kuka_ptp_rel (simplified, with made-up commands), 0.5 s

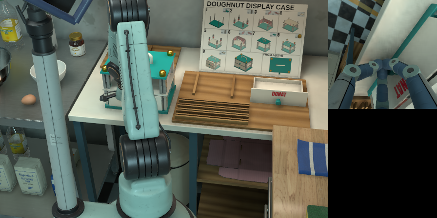R joints -22 24 121 -41 15 62, 444 156 40, 31 -1 -95, 95 -3 31, 0, tips 0 -7 147, 6 3 147, -6 3 147. Torso joints 280. Base. Camera -861 -224 1088, 77 15 -61, 17 -98 -3

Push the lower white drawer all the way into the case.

PTP_REL {A1 0.05, A2 0.03, A3 -0.14, A4 0.36, A5 0.07, A6 -0.41}
